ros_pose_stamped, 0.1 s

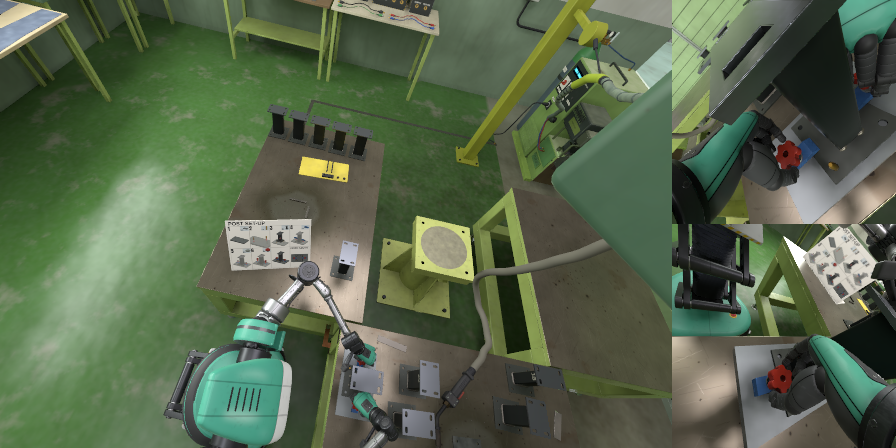R 564 39 68, 0 0 -100, -75 66 0, 28, tips 15 17 124, 15 76 125, 6 44 74, -10 40 66, -22 39 59. L 573 213 69, 0 0 -100, -97 24 0, 28, tips 15 -17 124, 15 -76 125, 6 -44 74, -10 -40 66, -21 -39 59. Base. Camera 278 17 1475, 3 54 -84, 98 16 14
right_pose: {position: {x: 0.5639, y: 0.0389, z: 0.0681}, orientation: {x: 0.410, y: -0.912, z: 0.001, w: 0.001}}
right_gripper: {position: 0.0283}
right_thumb: {thumb_x: 0.0151, thumb_y: 0.0166, thumb_z: 0.1244}
right_index: {index_x: 0.0148, index_y: 0.0760, index_z: 0.1252}
right_middle: {middle_x: 0.0059, middle_y: 0.0438, middle_z: 0.0741}
right_ring: {ring_x: -0.0099, ring_y: 0.0402, ring_z: 0.0658}
right_little: {little_x: -0.0216, little_y: 0.0388, little_z: 0.0594}
left_pose: {position: {x: 0.5730, y: 0.2130, z: 0.0691}, orientation: {x: -0.616, y: 0.787, z: 0.000, w: 0.000}}
left_gripper: {position: 0.0281}
left_thumb: {thumb_x: 0.0148, thumb_y: -0.0167, thumb_z: 0.1244}
left_index: {index_x: 0.0148, index_y: -0.0756, index_z: 0.1249}
left_middle: {middle_x: 0.0064, middle_y: -0.0440, middle_z: 0.0744}
left_ring: {ring_x: -0.0098, ring_y: -0.0402, ring_z: 0.0660}
left_little: {little_x: -0.0214, little_y: -0.0391, little_z: 0.0595}
base: {forward: 0.0000, left: 0.0000, turn_left: 0.000}

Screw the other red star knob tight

right_pose: {position: {x: 0.5651, y: 0.0385, z: 0.0687}, orientation: {x: 0.394, y: -0.919, z: 0.001, w: 0.001}}
right_gripper: {position: 0.0206}
right_thumb: {thumb_x: 0.0151, thumb_y: 0.0196, thumb_z: 0.1244}
right_index: {index_x: 0.0148, index_y: 0.0730, index_z: 0.1252}
right_middle: {middle_x: 0.0057, middle_y: 0.0439, middle_z: 0.0735}
right_ring: {ring_x: -0.0099, ring_y: 0.0402, ring_z: 0.0659}
right_little: {little_x: -0.0214, little_y: 0.0388, little_z: 0.0595}
left_pose: {position: {x: 0.5732, y: 0.2130, z: 0.0695}, orientation: {x: -0.603, y: 0.798, z: 0.000, w: 0.000}}
left_gripper: {position: 0.0209}
left_thumb: {thumb_x: 0.0148, thumb_y: -0.0197, thumb_z: 0.1243}
left_index: {index_x: 0.0148, index_y: -0.0736, index_z: 0.1249}
left_middle: {middle_x: 0.0065, middle_y: -0.0440, middle_z: 0.0737}
left_ring: {ring_x: -0.0098, ring_y: -0.0402, ring_z: 0.0661}
left_little: {little_x: -0.0211, little_y: -0.0395, little_z: 0.0590}
base: {forward: 0.0000, left: -0.0001, turn_left: 0.000}
